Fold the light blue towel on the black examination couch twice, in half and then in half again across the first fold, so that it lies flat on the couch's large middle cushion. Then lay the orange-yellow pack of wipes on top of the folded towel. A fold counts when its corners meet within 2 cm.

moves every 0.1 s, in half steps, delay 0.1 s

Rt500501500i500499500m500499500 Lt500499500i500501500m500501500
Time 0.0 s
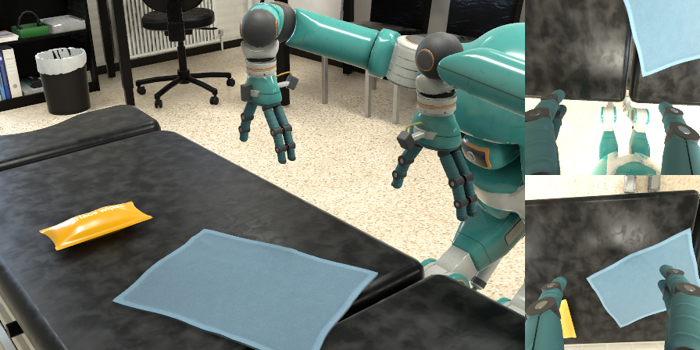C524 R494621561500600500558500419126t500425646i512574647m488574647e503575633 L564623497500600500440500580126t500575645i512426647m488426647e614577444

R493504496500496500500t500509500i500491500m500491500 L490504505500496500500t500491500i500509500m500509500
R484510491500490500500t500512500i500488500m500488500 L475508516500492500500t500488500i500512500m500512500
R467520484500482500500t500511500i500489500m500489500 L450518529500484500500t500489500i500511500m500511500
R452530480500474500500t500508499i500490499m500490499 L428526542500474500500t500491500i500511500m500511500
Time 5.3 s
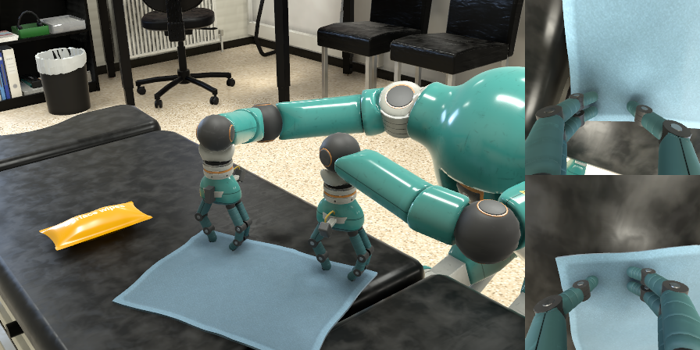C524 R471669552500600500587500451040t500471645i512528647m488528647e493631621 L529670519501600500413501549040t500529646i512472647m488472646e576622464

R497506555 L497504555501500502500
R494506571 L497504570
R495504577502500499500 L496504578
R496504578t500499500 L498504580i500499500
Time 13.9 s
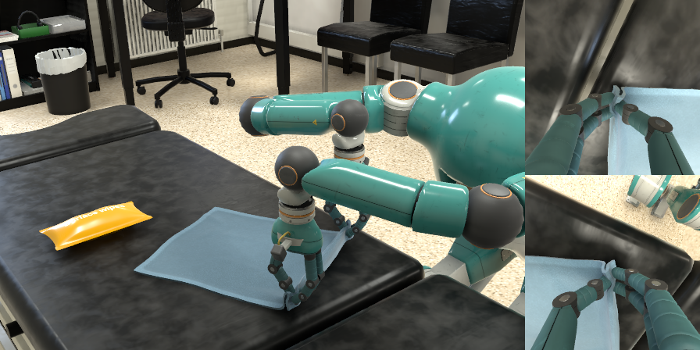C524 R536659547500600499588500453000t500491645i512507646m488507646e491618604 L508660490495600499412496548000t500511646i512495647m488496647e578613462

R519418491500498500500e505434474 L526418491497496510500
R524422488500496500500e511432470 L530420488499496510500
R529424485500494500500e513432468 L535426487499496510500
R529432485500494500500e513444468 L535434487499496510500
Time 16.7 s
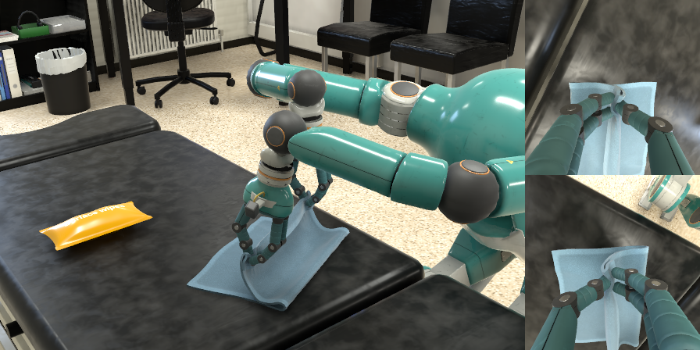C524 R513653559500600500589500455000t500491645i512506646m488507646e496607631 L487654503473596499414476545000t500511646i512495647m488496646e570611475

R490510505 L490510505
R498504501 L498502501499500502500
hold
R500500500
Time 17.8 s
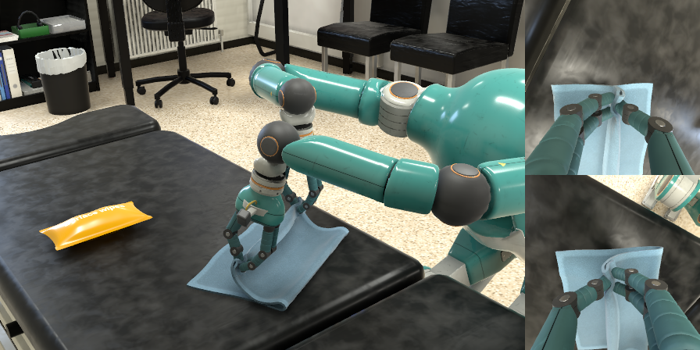C524 R510656561500600500590500455000t500491645i512506646m488507646e497608634 L483657505470595499415474545000t500511646i512495647m488496646e568613478

R463524521 L461522520500500506500
R470530516 L468528518
R483536510502500501500e505500512 L480530511
R490532505 L490526505
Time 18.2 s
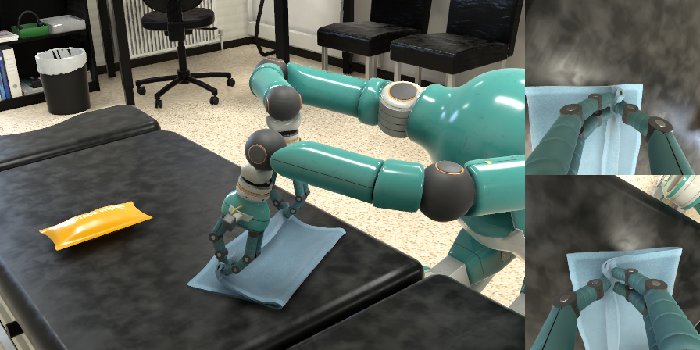C524 R503662565500600500589500455000t500491645i512506646m488507646e499609639 L476662509468595499415471545000t500511646i512495647m488496646e565615485

R493522502500500500500 L493518502
R497512503 L496510501499500502500
hold
hold
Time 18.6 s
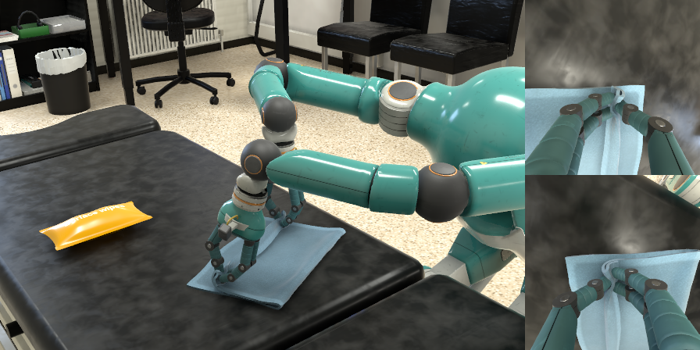C524 R502666565500600500589500455000t500491645i512506646m488507646e499609640 L475665509467594499416471545000t500511646i512495647m488496646e565616486

hold
Rt500523487 Li500519490m500519490
Rt500514492i500490494m500491495 Lt500484491i500509494m500509494
Rt500495498i500508499m500508499 Lt500503497i500491499m500490499
Rt500482500i500520500m500520500 Lt500516499i500478500m500481500
Rt500479501i500522501m500522501 Lt500520501i500478501m500478501
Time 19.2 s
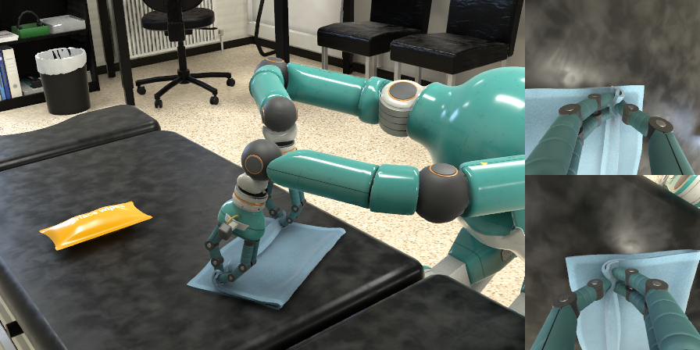C524 R502666565500600500589500455003t500489644i512509645m488509645e499609640 L475665509467594499416471545002t500512644i512492646m488492645e565616486

Rt500482502i500518501m500518501 Lt500518501i500480500m500480501
Rt500492501i500508501m500508501 Lt500508500i500491500m500489500
Rt500498500i500502500 Lt500501500i500497500m500496500
R498500499 L499500502
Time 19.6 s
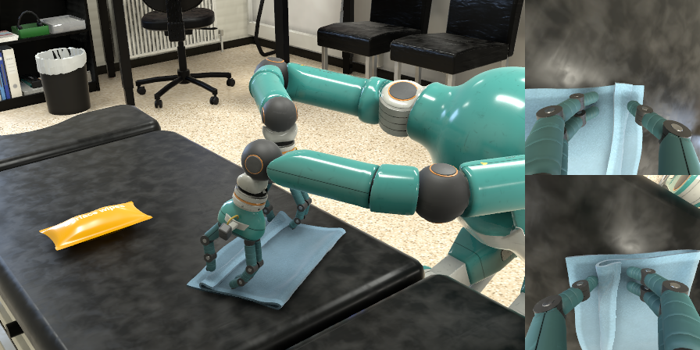C524 R502666565500600500589500455041t500470645i512529647m488529646e499609639 L475665509467594499416471545042t500530645i512471646m488472646e565616486

R488500505t500501500m500499500 L490500505501502504500i500501500
R478502510 L480498511501502511500
R468502516 L472496517502500515500
R463502519 L465496521503500518500
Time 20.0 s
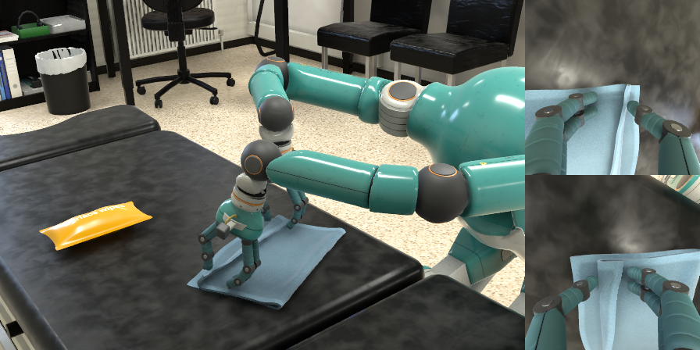C524 R499666567500600500589500455040t500471645i512528647m488528647e500608641 L472665511462592500418466545040t500529645i512472646m488472646e564617487

R459500520 L463496521503500520500
R459500520 L463496521503500520500
R462498518 L465496521503500520500
R463494519 L465490521503500520500
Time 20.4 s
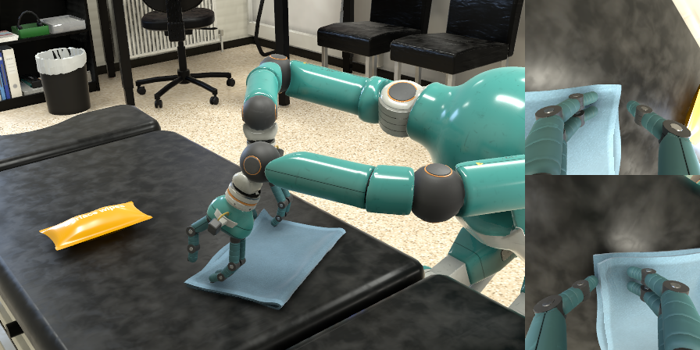C524 R490666571500600500589500455040t500471645i512528647m488528647e502608644 L463663515449586502423454545040t500529645i512472646m488472646e563618490

R468474518499500504500 L468470516501500519500
R473454513498498508500 L477450514501500517500
R483448508497492510500 L496446515506494508500
R491454504498484508500 L513456518512486501500
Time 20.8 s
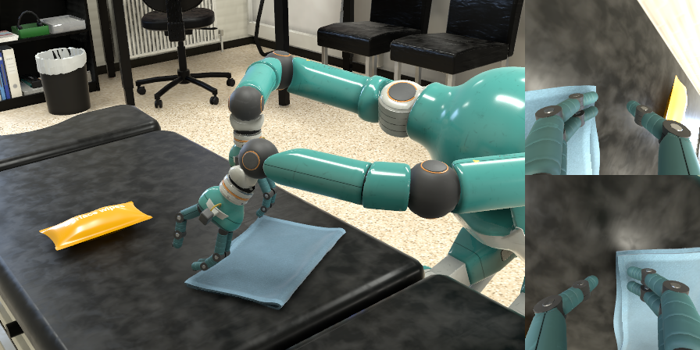C524 R483659574496600499590503456040t500471645i512528647m488528647e504605647 L457656519439579503430444544040t500529645i512472646m488472646e563615492

R498474501499474504500 L531478521515480492500
R503494497502470501500 L544496521516476486500
R505504495504468499500 L550502523517474484500
R505504495502468499500 L550504523517474484500
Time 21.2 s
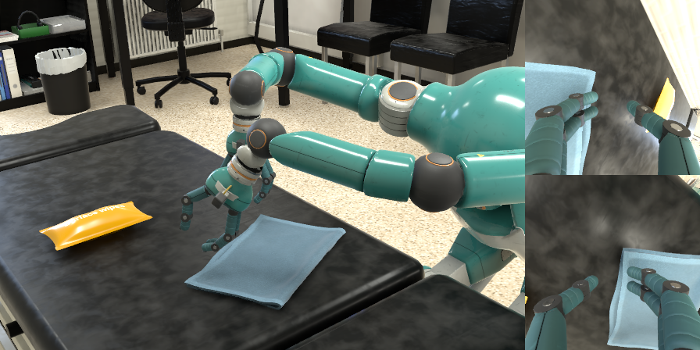C524 R483655574495600498596505474040t500471645i512528647m488528647e504605647 L465652524443582502421445525040t500529645i512472646m488472646e564613488

R507502496502468499500 L550504523517472484500
R507502496502468501500 L547506524515472484500
R505502495502466501500 L547506524515472484500
R505502495501468498500 L549504524515472484500
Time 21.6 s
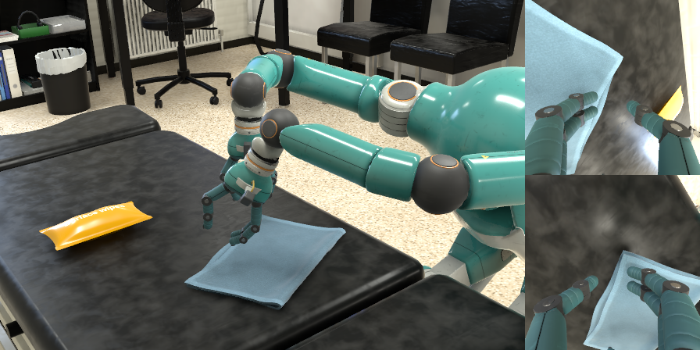C524 R485655573495600499600505499040t500471645i512528647m488528647e503606646 L475653529453588502412453501040t500529645i512472646m488472646e565613487

R505504495501468498500 L550504523513470483500
R505504497502468499500 L548504522511470484500
R505502495502468499500e499494496 L547504524511470484500
R505502495502468501500 L548506522511470484500
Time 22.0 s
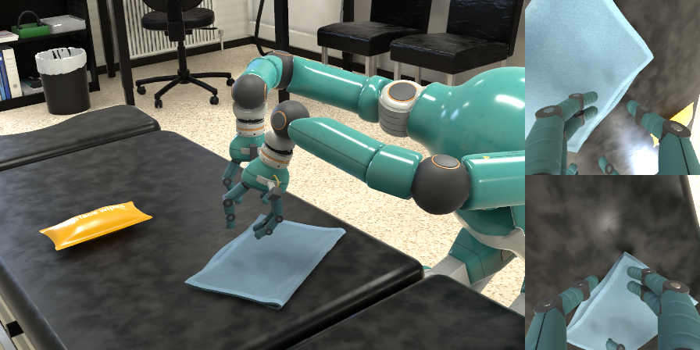C524 R486656572497600499597503524040t500471645i512528647m488528647e503606645 L486654534462593501410464476040t500529645i512472646m488472646e565613487

R507502496500468500500 L550506523511470484500
R507502496501468498500 L548504522511470484500
R505502495501468498500 L547504524509470484500
R505502495502468499500 L547506524507468483500
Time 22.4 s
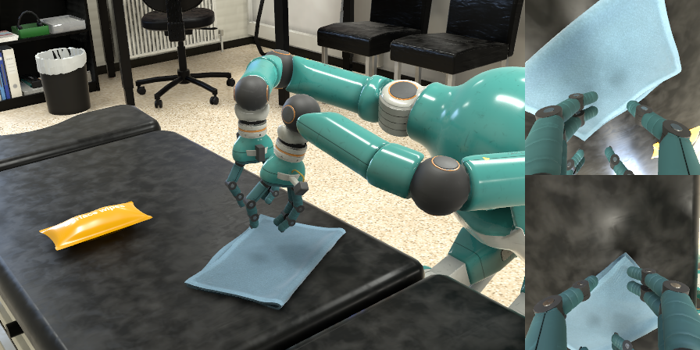C524 R487656571498600499588503547040t500471645i512528647m488528647e503606644 L497655539473596501415476453040t500529645i512472646m488472646e564614487

R505502497502468499500 L547506524507468483500
R505504497501468498500 L550506523506468485500
R505504495500468500500 L548506522504468485500
R507502496500466500500 L547504524502468484500
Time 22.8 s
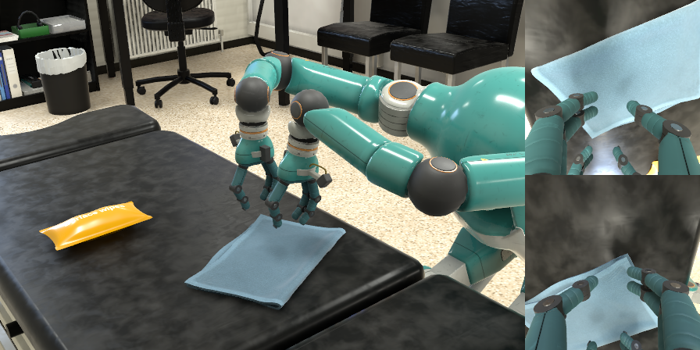C524 R488657571499600500574501567040t500471645i512528647m488528647e502606644 L508656545483599501427488433040t500529645i512472646m488472646e564615488

R505502495501468498500 L547504524502468484500
R505502497501470498500 L547504524502470484500e501492504
R505502497501472498500 L542506520502472486500e501482504
R505502497500476500500 L535504516501476490500e498486506
